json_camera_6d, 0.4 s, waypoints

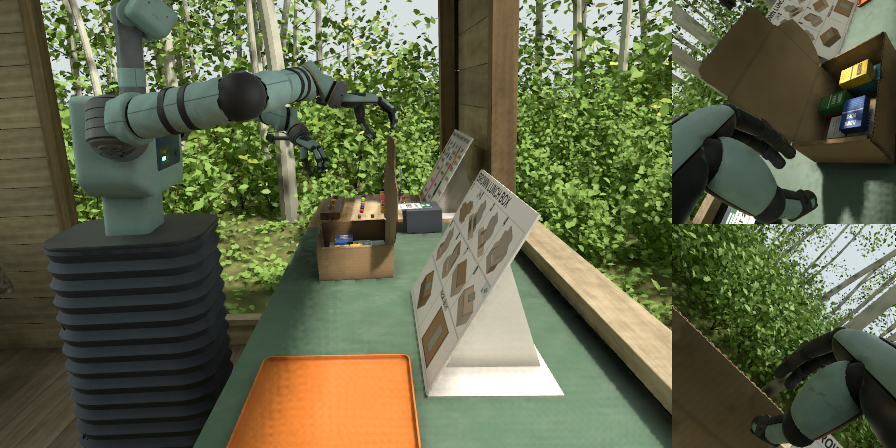R 107 -220 1271, 47 86 20, 88 -45 -13, 37, tips 13 17 105, 18 66 105, 3 66 105. L -61 -156 1602, 20 98 8, -68 8 73, 32, tips 13 -17 105, 17 -62 106, 4 -62 105. Base. Camera 434, -6 -97 -24
{"right": {"position": [0.107, -0.220, 1.271], "rotation": [0.026, -0.235, 0.972, 0.885, -0.447, -0.132], "gripper": 0.037, "thumb": [0.013, 0.017, 0.105], "index": [0.018, 0.066, 0.105], "middle": [0.003, 0.066, 0.105]}, "left": {"position": [-0.061, -0.156, 1.602], "rotation": [-0.706, 0.206, -0.677, -0.678, 0.078, 0.731], "gripper": 0.032, "thumb": [0.013, -0.017, 0.105], "index": [0.017, -0.062, 0.106], "middle": [0.004, -0.062, 0.105]}, "base": [0.000, 0.000, 0.000]}

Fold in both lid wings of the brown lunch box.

{"right": {"position": [0.123, -0.196, 1.280], "rotation": [0.026, -0.236, 0.971, 0.880, -0.456, -0.134], "gripper": 0.024, "thumb": [0.013, 0.022, 0.104], "index": [0.018, 0.058, 0.105], "middle": [0.003, 0.059, 0.104]}, "left": {"position": [-0.061, -0.156, 1.602], "rotation": [-0.707, 0.206, -0.677, -0.678, 0.079, 0.731], "gripper": 0.032, "thumb": [0.012, -0.018, 0.104], "index": [0.017, -0.062, 0.106], "middle": [0.004, -0.062, 0.106]}, "base": [0.000, 0.000, 0.000]}
